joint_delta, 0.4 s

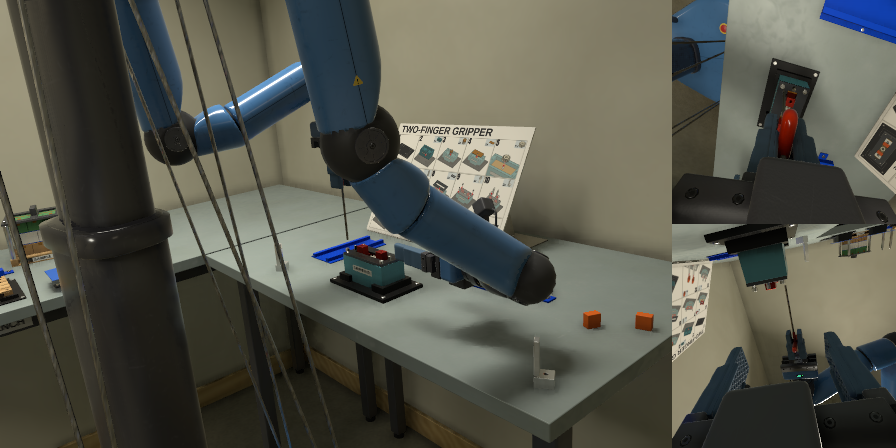R joints 31 0 53 79 -105 51, 355 -135 921, 22 98 0, -98 22 0, 80. L joints -24 0 114 0 -113 109, 394 77 1013, 0 0 -100, 100 -9 0, 16. Torso joints 843. Base. Camera -410 -699 1238, 68 68 -27, 68 -72 -10

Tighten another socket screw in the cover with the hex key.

L498490494499518899493 B500500500
